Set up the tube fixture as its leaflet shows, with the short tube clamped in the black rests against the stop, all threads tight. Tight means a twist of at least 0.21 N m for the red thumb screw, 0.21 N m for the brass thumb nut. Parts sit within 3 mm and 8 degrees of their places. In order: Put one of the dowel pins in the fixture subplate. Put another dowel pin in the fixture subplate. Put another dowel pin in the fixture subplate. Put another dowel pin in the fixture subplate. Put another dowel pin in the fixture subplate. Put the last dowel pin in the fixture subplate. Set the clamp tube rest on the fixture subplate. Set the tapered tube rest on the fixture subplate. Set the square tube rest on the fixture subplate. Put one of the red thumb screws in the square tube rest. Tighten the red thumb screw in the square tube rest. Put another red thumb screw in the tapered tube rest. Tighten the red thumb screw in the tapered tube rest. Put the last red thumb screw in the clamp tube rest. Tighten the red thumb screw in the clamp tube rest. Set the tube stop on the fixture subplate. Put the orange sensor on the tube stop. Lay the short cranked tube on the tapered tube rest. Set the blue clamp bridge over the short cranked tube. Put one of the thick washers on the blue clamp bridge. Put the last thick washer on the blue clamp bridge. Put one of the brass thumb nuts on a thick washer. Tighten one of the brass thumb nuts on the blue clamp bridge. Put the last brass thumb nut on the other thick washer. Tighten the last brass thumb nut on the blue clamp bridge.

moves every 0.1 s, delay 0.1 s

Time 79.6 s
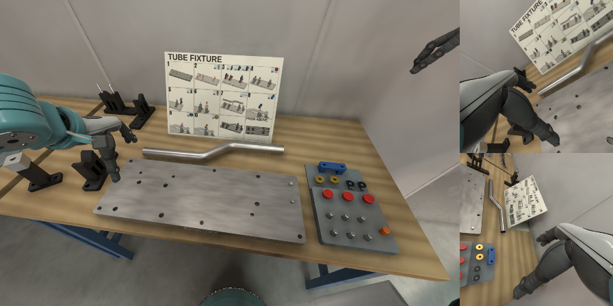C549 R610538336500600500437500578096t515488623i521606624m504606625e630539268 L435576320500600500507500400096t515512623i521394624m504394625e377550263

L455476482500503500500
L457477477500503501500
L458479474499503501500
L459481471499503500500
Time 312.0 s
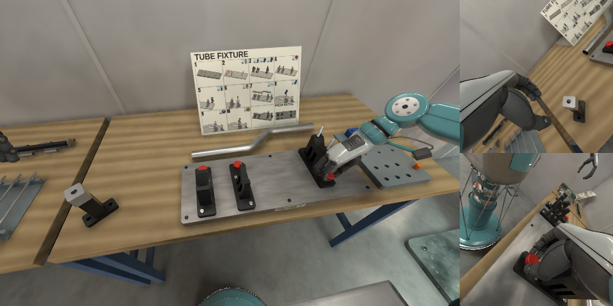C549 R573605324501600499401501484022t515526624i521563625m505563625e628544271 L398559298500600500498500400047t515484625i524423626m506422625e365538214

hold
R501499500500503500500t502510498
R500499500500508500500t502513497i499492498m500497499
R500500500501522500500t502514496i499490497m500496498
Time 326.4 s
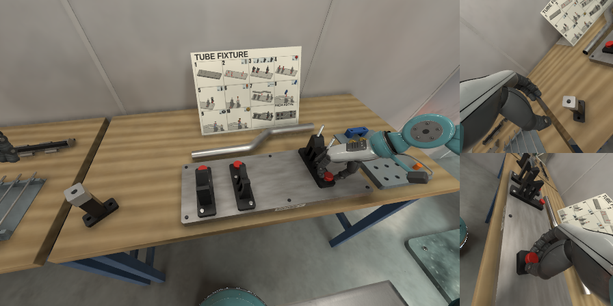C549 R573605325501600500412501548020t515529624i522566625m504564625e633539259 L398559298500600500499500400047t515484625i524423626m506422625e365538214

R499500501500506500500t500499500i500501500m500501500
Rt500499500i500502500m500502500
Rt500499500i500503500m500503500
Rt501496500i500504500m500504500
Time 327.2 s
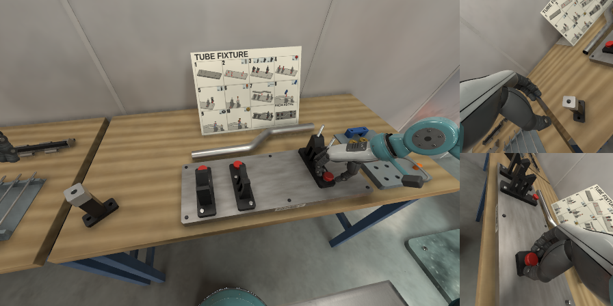C549 R573605325501600500414501552032t515523624i522571625m504570625e633538257 L398559298500600500498500400047t515484625i524423626m506422625e365538214

R500500501500455500500
R499500501500451500500e487514536
R499500500499449500500
R500500500499448500500t500501500
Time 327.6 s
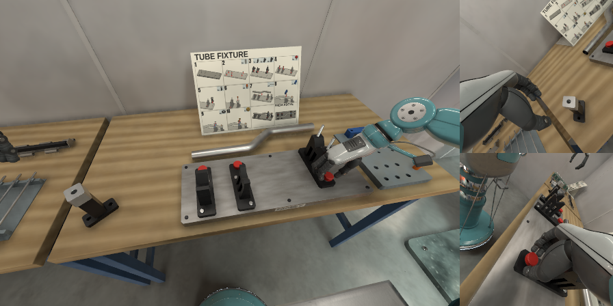C549 R573605325501600500401501488033t515522624i522571625m504570625e630544268 L398559298500600500499500400047t515484625i524423626m506422625e365538214

R500501500499448500500t500506500i500495500m500496501
R500500500500449499500
R500500500500464499500t500505500i500495500m500496500e482503525
R500500500500487499500t500504499
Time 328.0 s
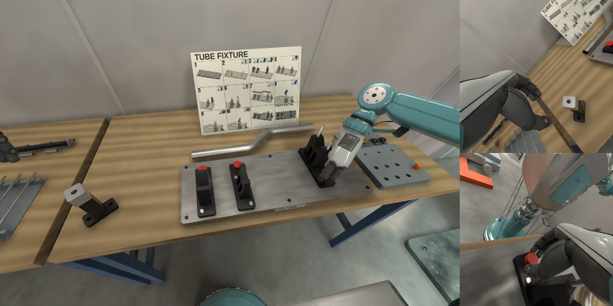C549 R573605325500600500435500424025t515526625i522567625m504567626e620549284 L398560298500600500499500400047t515484625i524423626m506422625e365538214

R500500500500513499500t501518495i499489497m500495498
R501501499500534499500t503528489i499482493m500492496
R500500499500544499500
R500500500500547500500t504527490i499482493m500492497
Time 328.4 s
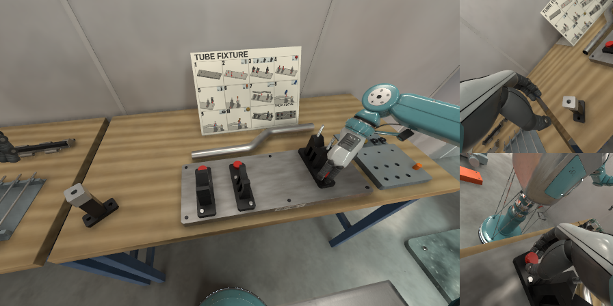C549 R573606325501600500413501451019t513530624i522565625m504564624e624547279 L398560298500600500498500400047t515484625i524423626m506422625e365538214

R500499500501548500500t506528489i498481493
R500499500501548500500i498482494
R500500500501548501500t506526490i498483494m500494498
R500500500501548501500t505522492i498485495
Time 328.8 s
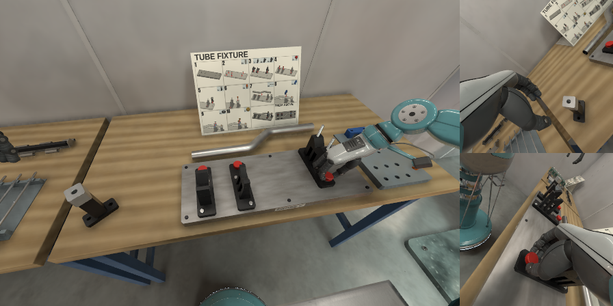C549 R573606325502600500402502521019t514530624i522565625m504563624e631542263 L398560298500600500498500400047t515484625i524423626m506422625e365538214

R500499500500537501500t502511497i499493498m500497499
R499499500500520501500t499500500i500499500m501500500
R500500501500496500500t499499500i501500500m500501500
R500500500500472500500t500499500i500502500m500502500
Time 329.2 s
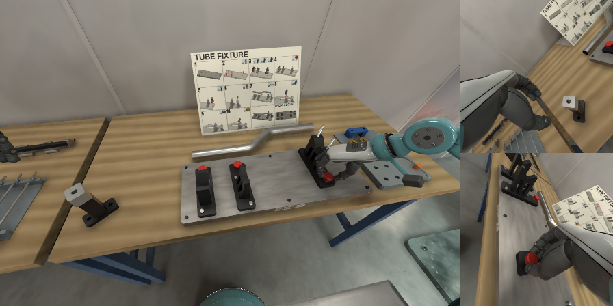C549 R573606325501600500415501552022t513528624i522566625m504564624e633538257 L398560298500600500499500400047t515484625i524423626m506422625e365538214

R500500500500457500500t500499500i500502500m500502500
R500500500499451500500t500497500i500503500m500503500
R499500500499449500500t500497500i500503500m500503500e484514539
R499500501499449500500t500496500i500502500
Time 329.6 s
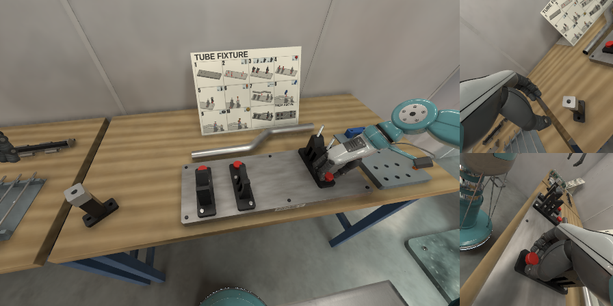C549 R573606325501600500400501492027t514526624i522569625m504567624e630544267 L398560298500600500499500400047t515484625i524423626m506422625e365538214

R500500501500448499500t502505500i499495500m500497501
R500500500500448499500t502505500i499495500
R500499500499460499500i499495500
Rt500504499i500497499m501500499
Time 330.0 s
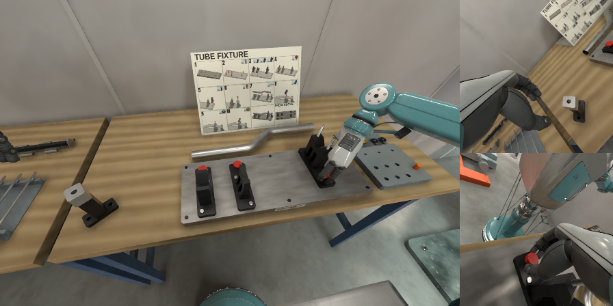C549 R573605325500600500437500423024t516527624i521567626m504565625e619549286 L398559298500600500499500400047t515484625i524423626m506422625e365538214

R500500500500507499500t501518495i499488497m501496498
R500501500500530499500t502530488i499481493m501492496
R500500499500543500500m500492497
R500500500501547500500t503521492i499486495m500495498
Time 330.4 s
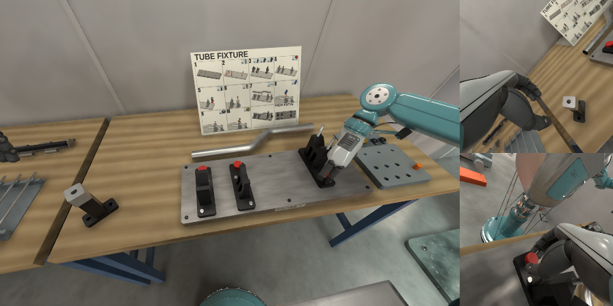C549 R573606325501600500419501441020t514530624i521565625m505564624e621549283 L398559298500600500498500400047t515484625i524423626m506422625e365538214

R500500500501548500500t504523492i499485495
R500500500501548500500t504521493i499486495
R500500500500548501500t503517495i500488496m500497499
R500500500500548501500t503519494m500496499
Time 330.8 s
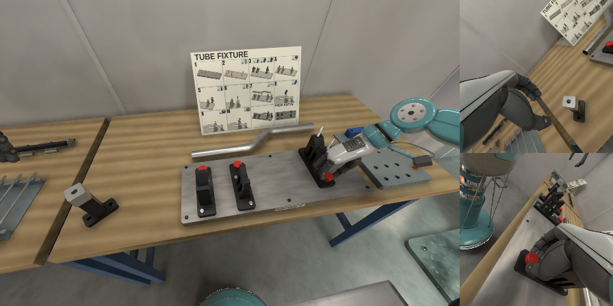C549 R573606325502600500400502508020t514529624i521565625m504564624e630544267 L398559298500600500498500400047t515484625i524423626m506422625e365538214

R500500500501540501500t502511497i500493498m500498499
R500499500501524501500t500501500i499499500m500499500
R500500500500502500500t500499500i499501500m500501500
R500500501499477499500t500499500i499501500m500501500
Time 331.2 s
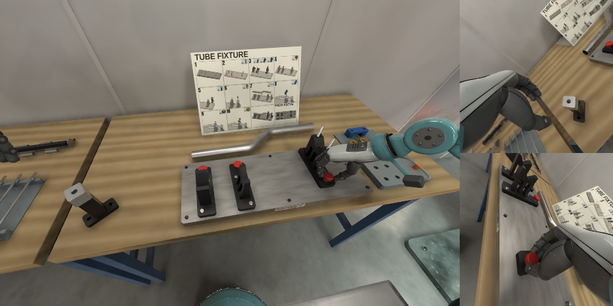C549 R573605325501600500414501550023t514528624i521567625m504564624e633538257 L398559298500600500499500400047t515484625i524423626m506422625e365538214

R500500501499459500500t500498500i500502500m500502500
R500500500499451501500t500498500i500502500m500503500
R499500500500449500500t500496500i500503500m500504500e485515537
R499500500500449500500t500497500m500502500
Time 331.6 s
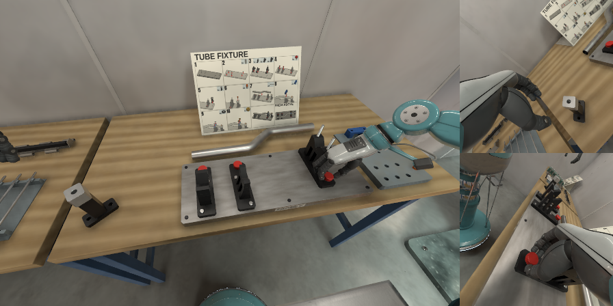C549 R573606325501600500401501486028t514525624i521570625m504568624e628545270 L398559298500600500499500400047t515484625i524423626m506422625e365538214

R500500500499449500500t501504500i500496500m500497501e478510540
R500500500499448499500t501504501m500497501
R500499501500455499500t501504501i500495500m500496501
Rt501502500i500499500m500500499
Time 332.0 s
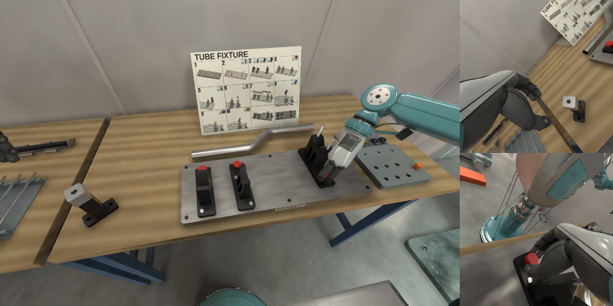C549 R573605325500600500430500428024t515527625i521567625m504566625e622548282 L398559298500600500499500400047t515484625i524423626m506422625e365538214

R500500500500503499500t501516495i500490497m500496498
R500501500500526499500t502528489i500482493m500492496
R500500500500541499500t503528489i499482493
R500500499500547500500i499481494m501491498
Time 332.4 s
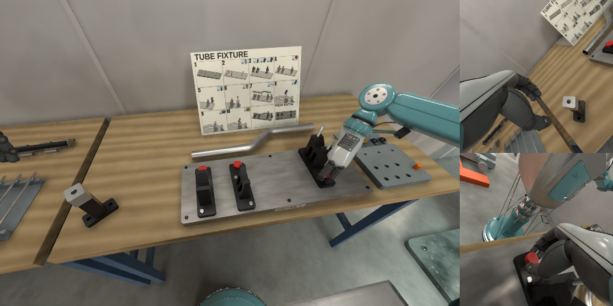C549 R573606325501600500416501446019t514530624i522565625m504563624e623548280 L398559298500600500498500400047t515484625i524423626m506422625e365538214

R500500499501548500500t504523492i499484495m501493498
R500499500501547500500t504524491i499483495
R500500500501547500500t504522492i498485495
R500500500501548501500t504519494i498488496m500495498
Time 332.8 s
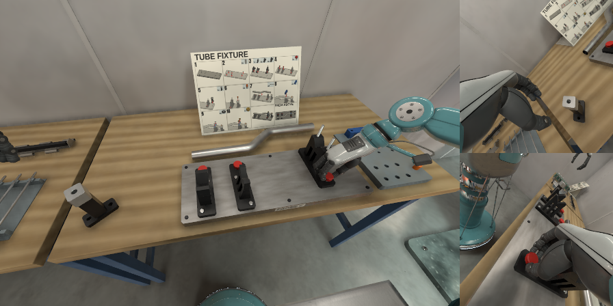C549 R573606325502600500400502505019t514530624i522565625m504563624e629544268 L398560298500600500498500400047t515484625i524423626m506422625e365538214

R500500500500543501500t502512497i499492498m500497499
R500500500500527501500t500503500i500498500m500499500
R500500500500513501500t499500500i501500500m500501500
R500500500t500499500i501501500m500502500
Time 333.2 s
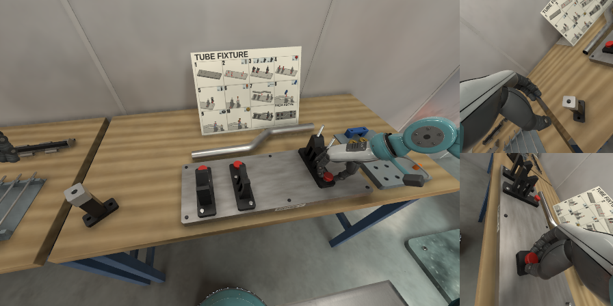C549 R573606325501600500415501553021t514528625i522566625m504563625e633539257 L398560298500600500499500400047t515484625i524423626m506422625e365538214

Ri500502500m500502500
Rt500498500i500503500m500503500
Rt501495499i500505500m500505500
Ri499504500
R500500500500499500500t501497500i499501500
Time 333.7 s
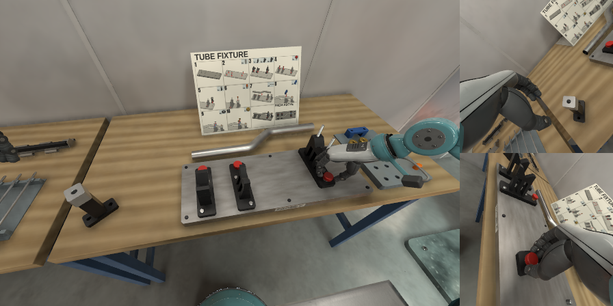C549 R573606325500600500416500555028t514525624i522569625m504567625e633538257 L398560298500600500499500400047t515484625i524423626m506422625e365538214

R500500500500485499500
R500500500500466499500m500501501
R500500501500455500500
R500500501500450500500e487515536
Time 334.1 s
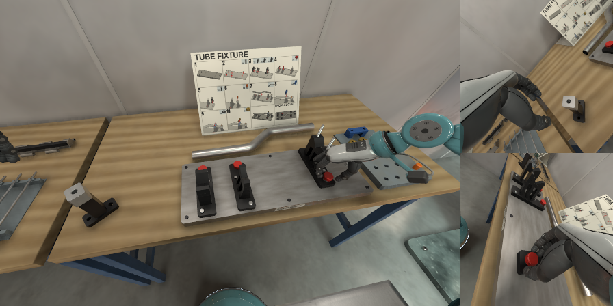C549 R573606325502600500406501533033t515522624i521571625m504570625e632540261 L398559298500600500498500400047t515484625i524423626m506422625e365538214

R499500500499449500500
R499500500499449500500t500501500i500499500m500499500
R500501500499448500500t500505500i500495500m500494500
R500500500500448499500i500495500e475508538
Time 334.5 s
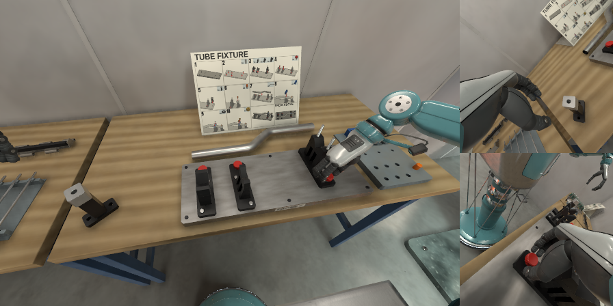C549 R573606325500600500412500452032t515523624i521570625m504570626e623548280 L398559298500600500499500400047t515484625i524423626m506422625e365538214

R500500501500464499500t500505500i500495500m500494500
R500500501499488499500t500501500i500497500
R501500500500513499500t501513496i499490497m500495498
R501500499500533499500t503525491i499482494m501492496
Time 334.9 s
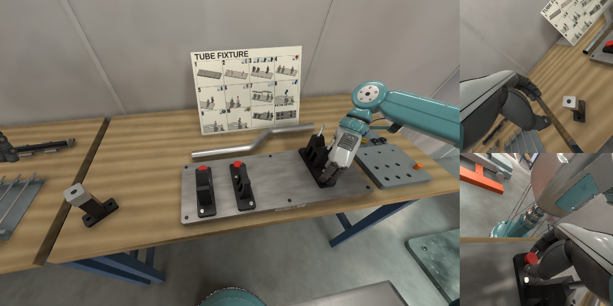C549 R573605325500600500439500421023t515526625i521566626m504564626e619549286 L398559298500600500499500400047t515484625i524423626m506422625e365538214

R501500499500544499500t504528490i499481493m501492496
R501500500500548500500t504525492m501492497
R501500500501549500500t504523492i499483494m500493497
R501500499501549500500t504521493i499485495m500494498
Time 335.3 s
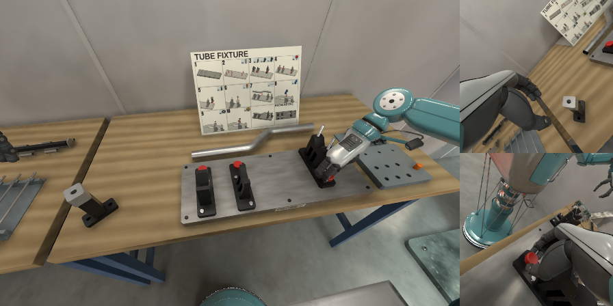C549 R573606325501600500406501467019t513529624i521565625m504562625e626546275 L398559298500600500498500400047t515484625i524423626m506422625e365538214

R501500500501548500500t504517495i499487496m500495498
R501500500500548500500t504514496i499489497m500496499
R500500499500538501500t501507499i500495499m500498500
R500500499501521501500t499500500i500499500m500500499
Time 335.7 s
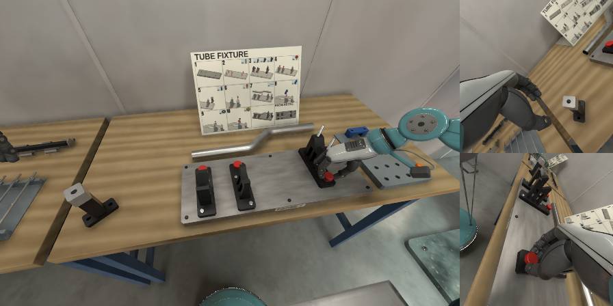C549 R573605325502600499410502544020t514529624i521565626m504563625e633539258 L398559298500600500499500400047t515484625i524423626m506422625e365538214

R500500500500497500500t499499500i500501500m500501500
R500500500500473500500t500499500i500502500m500502500
R500501500500457500500t500498500m500502500
R500500500500451500500t500497500i500502500m500503500
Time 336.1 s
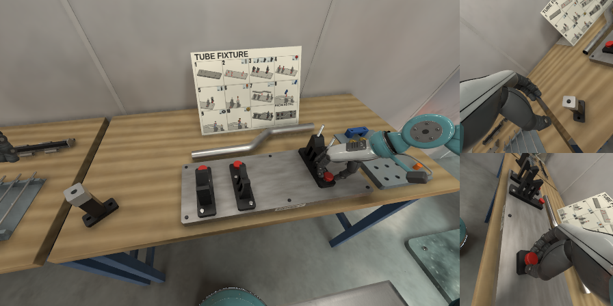C549 R573605325501600500407501537024t513527624i521567626m504564625e632540260 L398559298500600500499500400047t515484625i524423626m506422625e365538214

R500500500499449500500t501496500i500504500m500506500e484515538
R499500500499448500500
R499500501500448500500t502503500i500496499m500499500
R500500501500449499500t502511498i499491498m500495499e476507537
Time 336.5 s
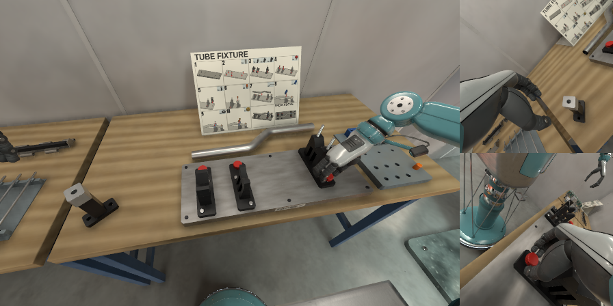C549 R573606325500600500411500455032t514523624i521571626m504570625e623548279 L398559298500600500498500400047t515484625i524423626m506422625e365538214

R501500501500460499500t501502500i500497500m500499500
R500499500500482499500m500496500
R500500500500507499500t500513497i500491498m501496499
R500500500500530499500t502528490i499482494m501491497
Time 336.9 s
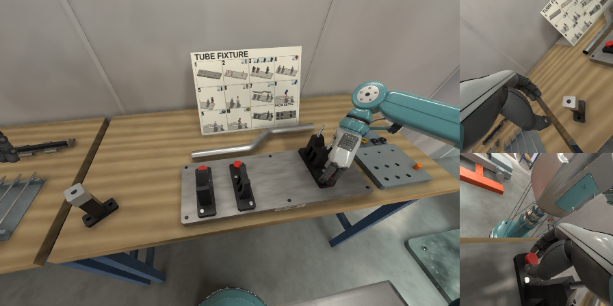C549 R573605325500600500438500422025t515526624i521567626m504566625e620549285 L398560298500600500499500400047t515484625i524423626m506422625e365538214

R500501500500543499500t504537484i499476490m501490495
R500500500500548500500t505533486i499478491m500491496
R500500500501548500500m500490497
R500500500501547500500t506529488i497481493m500492497
